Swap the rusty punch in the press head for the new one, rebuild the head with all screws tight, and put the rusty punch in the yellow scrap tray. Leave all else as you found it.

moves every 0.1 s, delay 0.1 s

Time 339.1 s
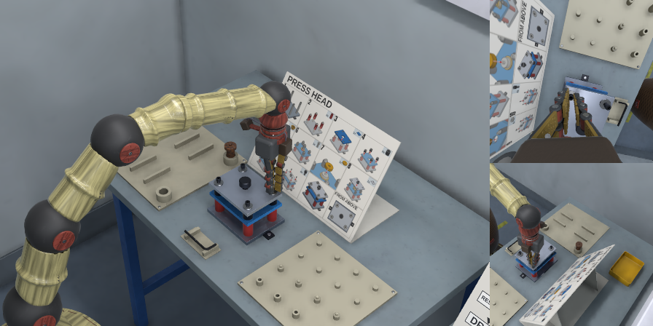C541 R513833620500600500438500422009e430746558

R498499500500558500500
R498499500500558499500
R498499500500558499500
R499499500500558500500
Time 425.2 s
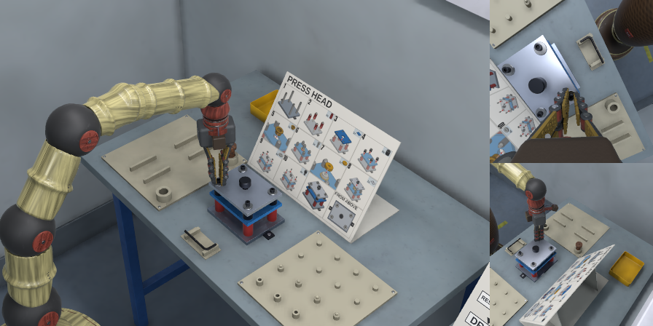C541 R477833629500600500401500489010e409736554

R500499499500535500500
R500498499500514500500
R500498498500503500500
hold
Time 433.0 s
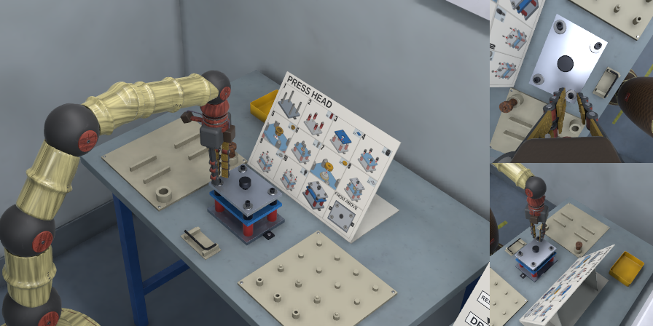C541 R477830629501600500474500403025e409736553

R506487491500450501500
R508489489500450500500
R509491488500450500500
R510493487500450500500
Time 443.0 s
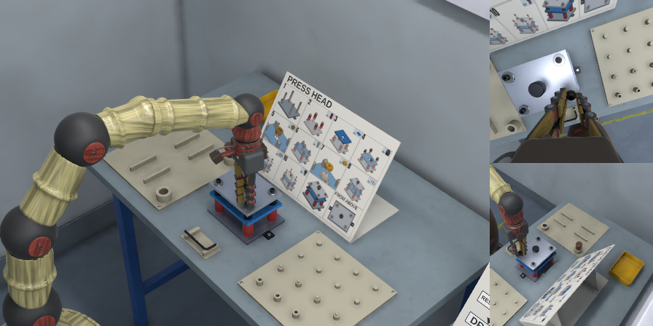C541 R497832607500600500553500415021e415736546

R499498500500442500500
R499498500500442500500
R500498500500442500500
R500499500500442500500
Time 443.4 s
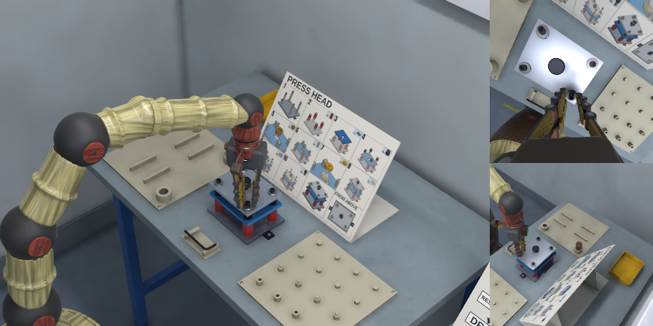C541 R497832607500600500599500485021e415736546

R499499500500442500500
R499499499500442500500
R499498499500442500500
R499498499500442500500
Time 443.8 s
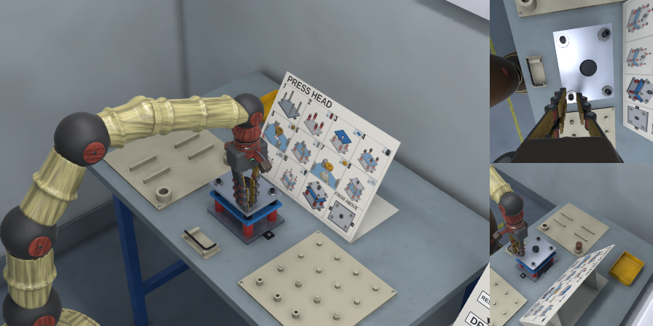C541 R497832607500600500575500566021e415736546

R498498500500442500487
R498498500500442500500
R499498500500446500500
R499498499500466500500
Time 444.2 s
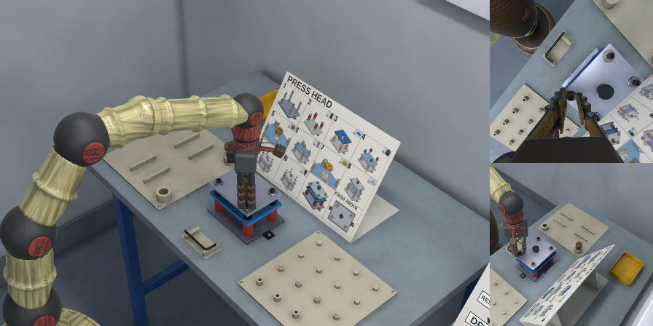C541 R497832607500600500497500600021e415736546

R499499499500488500500
hold
R499499499500500500496
hold
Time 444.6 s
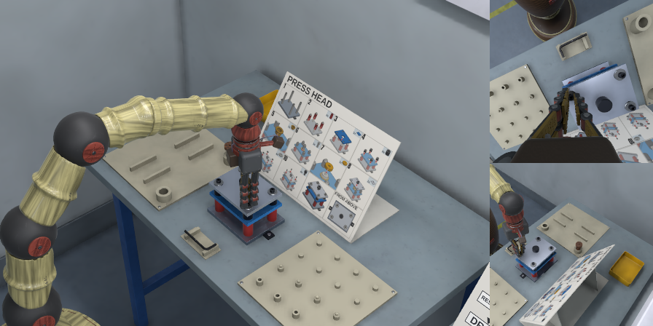C541 R497832607501600500467500594010e415736546

hold
R499499499500525500500
R499499499500549500500
R499499499500557500500
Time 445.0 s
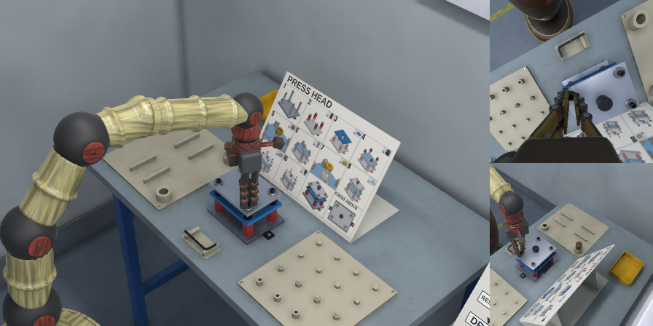C541 R497832607501600500481500598010e415736546

R499499499500557500500
R499499498500558500500
R499499498500558500500
R499499498500558500500
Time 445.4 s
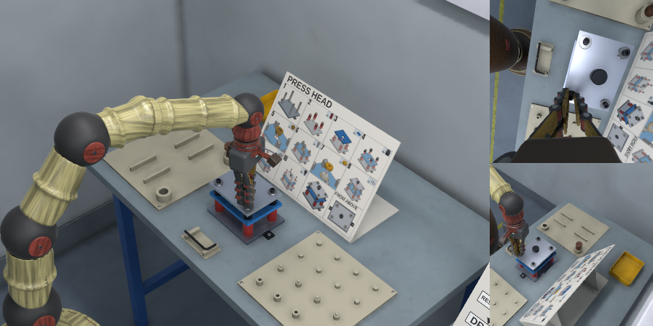C541 R497832607500600500562500578010e415736546

R499499498500558500500
R499499498500558500500
R498499498500558500500
R498499498500558500500
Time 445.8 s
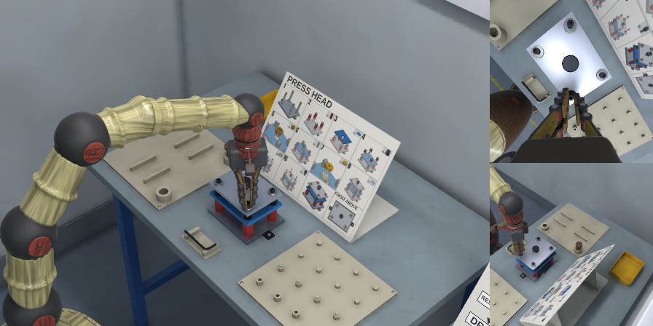C541 R497832607500600500600500503010e415736546

R498499499500558500500
R498499499500558500500
R498499499500558500500
R498499499500558500500
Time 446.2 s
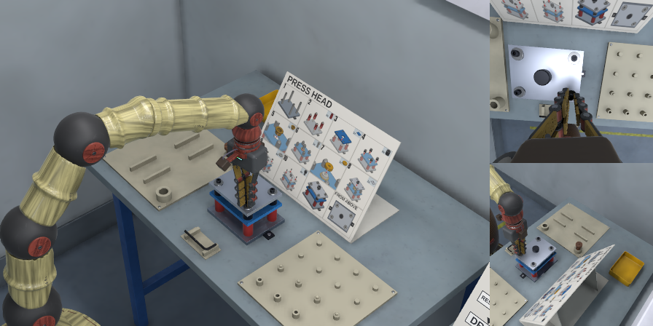C541 R497832607500600500566500425010e415736546

R498499499500558500500
R498499499500558500500
R498499499500557500500
R498499499500557500500
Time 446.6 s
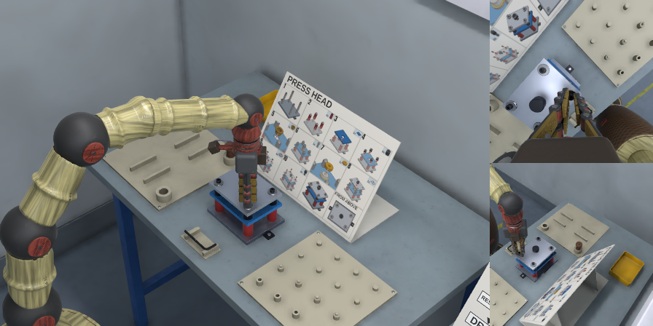C541 R497832607500600500485500401010e415736546

R498499500500558500500
R498499500500558500500
R499499500500558500500
R499499500500558500500
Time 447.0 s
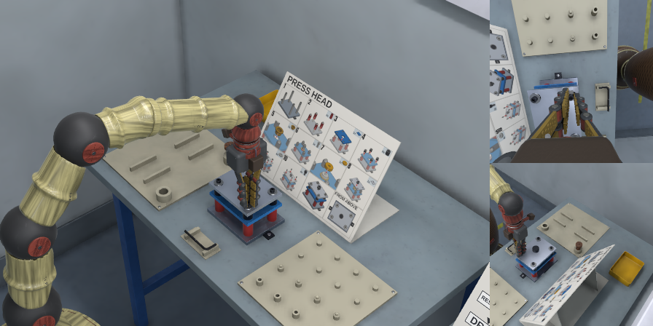C541 R497832607500600500415500447010e415736546

R499499500500558500500
R499499500500558500500
R499499500500554500511
R499499499500535500500
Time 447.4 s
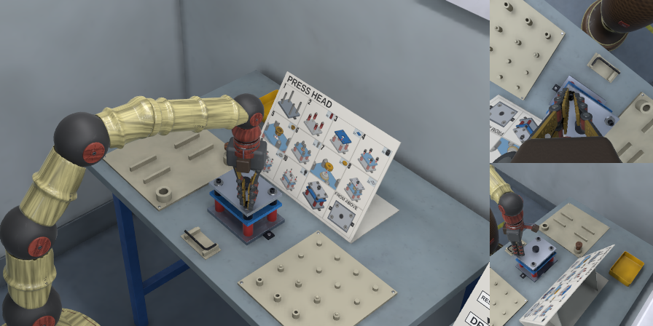C541 R497832607500600500405500531010e415736546

R499499499500514500500
hold
hold
R499499499500500500500
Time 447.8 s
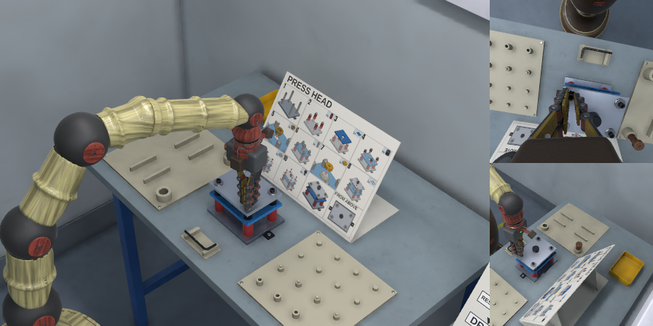C541 R497832607500600500420500559012e415736546

hold
hold
hold
R499498499500476500500
R499498499500451500500
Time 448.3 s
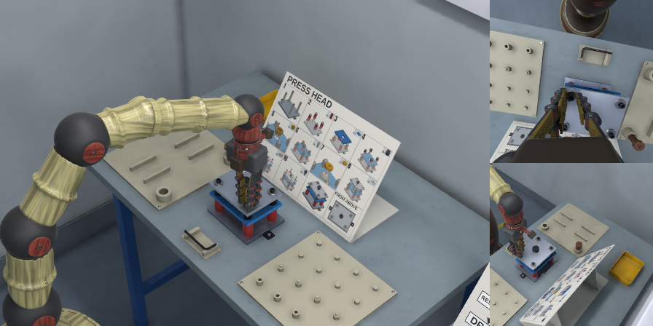C541 R497832607500600500420500559021e415736546

R499498499500442500500
R499498499500442500500
R499498499500442500500
R499499499500442500500
